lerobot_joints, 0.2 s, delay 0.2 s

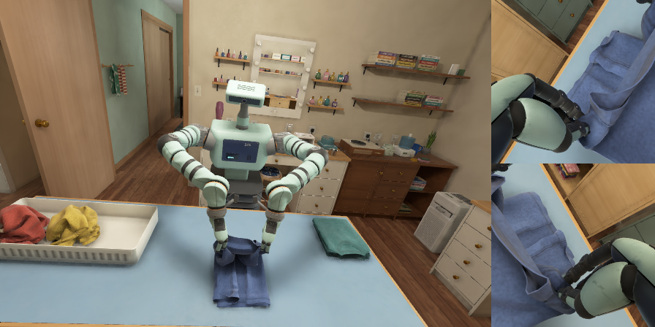R joints 103 40 -94 71 110 -69 60, 619 -80 939, -25 -6 -96, 93 24 -26, 0, tips 14 37 102, 17 49 105, 0 46 104. L joints 103 40 -94 72 110 -69 61, 617 81 936, -26 6 -96, -94 23 27, 0, tips 16 -38 102, 18 -50 106, 4 -44 104. Torso joints 222. Base. Camera 1201 -94 1514, -91 11 -41, 7 99 11
{"right_j1.pos": 103.0, "right_j2.pos": 39.8, "right_j3.pos": -94.2, "right_j4.pos": 71.4, "right_j5.pos": 110.1, "right_j6.pos": -68.8, "right_j7.pos": 59.8, "right_grip.pos": 0, "right_thumb_x.pos": 13.8, "right_thumb_y.pos": 36.9, "right_thumb_z.pos": 102.1, "right_index_x.pos": 17.4, "right_index_y.pos": 49.1, "right_index_z.pos": 105.2, "right_middle_x.pos": 0.4, "right_middle_y.pos": 46.3, "right_middle_z.pos": 104.3, "left_j1.pos": 102.9, "left_j2.pos": 40.0, "left_j3.pos": -94.2, "left_j4.pos": 72.0, "left_j5.pos": 110.0, "left_j6.pos": -69.1, "left_j7.pos": 61.0, "left_grip.pos": 0, "left_thumb_x.pos": 15.9, "left_thumb_y.pos": -38.2, "left_thumb_z.pos": 102.4, "left_index_x.pos": 18.5, "left_index_y.pos": -50.2, "left_index_z.pos": 105.7, "left_middle_x.pos": 4.3, "left_middle_y.pos": -43.8, "left_middle_z.pos": 103.6, "t1.pos": 222.0, "forward.pos": 0.0, "left.pos": 0.0, "turn_left.pos": 0.0}

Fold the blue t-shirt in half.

{"right_j1.pos": 101.9, "right_j2.pos": 34.6, "right_j3.pos": -92.5, "right_j4.pos": 59.5, "right_j5.pos": 115.8, "right_j6.pos": -73.5, "right_j7.pos": 53.7, "right_grip.pos": 0, "right_thumb_x.pos": 18.2, "right_thumb_y.pos": 68.9, "right_thumb_z.pos": 80.9, "right_index_x.pos": 16.4, "right_index_y.pos": 22.9, "right_index_z.pos": 91.0, "right_middle_x.pos": 3.7, "right_middle_y.pos": 34.9, "right_middle_z.pos": 98.2, "left_j1.pos": 102.0, "left_j2.pos": 35.3, "left_j3.pos": -92.9, "left_j4.pos": 61.0, "left_j5.pos": 115.0, "left_j6.pos": -73.2, "left_j7.pos": 55.8, "left_grip.pos": 0, "left_thumb_x.pos": 19.1, "left_thumb_y.pos": -69.8, "left_thumb_z.pos": 81.0, "left_index_x.pos": 16.2, "left_index_y.pos": -21.8, "left_index_z.pos": 90.3, "left_middle_x.pos": 3.9, "left_middle_y.pos": -35.0, "left_middle_z.pos": 98.3, "t1.pos": 222.1, "forward.pos": 0.0, "left.pos": 0.0, "turn_left.pos": 0.0}
